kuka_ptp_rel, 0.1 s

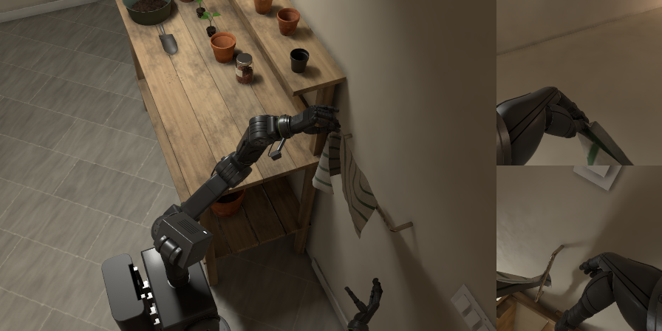R joints 39 55 -33 99 -29 20 -161, 588 -193 148, 9 96 26, 100 -9 0, 81, tips 13 -10 103, 18 89 104, 3 90 105, -11 90 102, -24 88 86. L joints 119 11 -31 63 42 -55 21, 545 55 650, 85 -45 -26, -23 12 -97, 0, tips 11 -39 103, 18 -41 105, 3 -42 107, -10 -38 102, -23 -71 92. Torso joints 601. Camera 22 -661 1623, 22 56 -80, 93 -36 0

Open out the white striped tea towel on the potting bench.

R: PTP_REL {A1 -0.08, A2 -0.18, A3 0.04, A4 -0.15, A5 -0.05, A6 0.08, A7 -0.13}
L: PTP_REL {A1 -0.07, A2 0.05, A3 -0.03, A4 0.13, A5 -0.01, A6 -0.01, A7 0.07}
SET_torso({t1 8.9})
